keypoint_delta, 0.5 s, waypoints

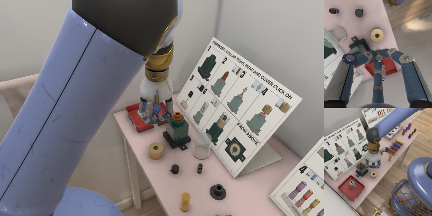R -22 477 525, -4 100 3, -88 -5 47, 12, tips 0 -11 146, 14 8 147, -13 8 147. Base. Camera 641, 0 64 77, 100 1 0

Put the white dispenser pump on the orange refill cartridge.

R557471556488499504517500503t500504498i492496496m508496496 B500500500
